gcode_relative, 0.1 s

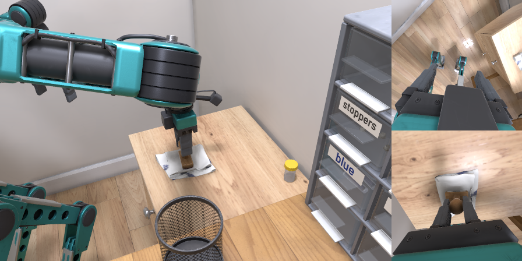R 390 -388 59, 1 0 -100, -71 -70 -1, 30. L 344 -41 178, 0 0 -100, 0 -100 0, 94. Camera -202 -725 633, 71 36 -61, 41 -91 -6

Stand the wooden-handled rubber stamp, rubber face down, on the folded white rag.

T1 G91 G1 X0.0 Y0.0 Z0.0 A0.0 B0.0 C0.0 S56.0
